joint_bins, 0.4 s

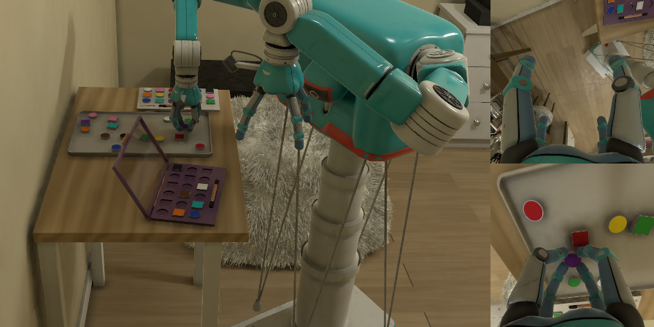R joints 44 86 -71 135 68 -67 146, 283 -357 36, 0 0 -100, 12 -99 0, 22, tips 0 -17 123, 18 0 123, 0 18 123, -18 0 123. L joints 86 59 -46 101 -76 115 -26, 431 243 359, 0 0 -100, 0 -100 0, 126, tips 0 73 123, 73 0 123, 0 -73 123, -73 0 123. Torso joints 455. Base. Camera 1069 1075 911, -49 -70 -52, -84 54 6

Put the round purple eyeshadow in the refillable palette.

157 64 126 112 128 90 168 15 128 128 128 128 128 128 128 128 128 128 128 128 129 128 128 128 128 128 128 255 128 128 128 128 128 128 128 128 128 128 128 128 127 128 128 128
